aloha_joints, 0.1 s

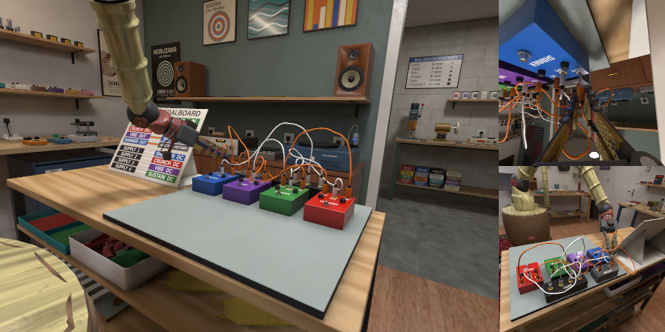R joints -41 44 21 77 -91 53 136, 760 342 115, 81 -35 -47, 39 92 0, 11. Torso joints 256. Camera 120 -207 253, 81 55 -20, 57 -82 4
[-0.716, 0.771, 0.359, 1.351, -1.596, 0.920, 2.382, 0.08, 0.256]

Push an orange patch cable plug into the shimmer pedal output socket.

[-0.718, 0.775, 0.363, 1.349, -1.598, 0.921, 2.389, 0.00, 0.256]
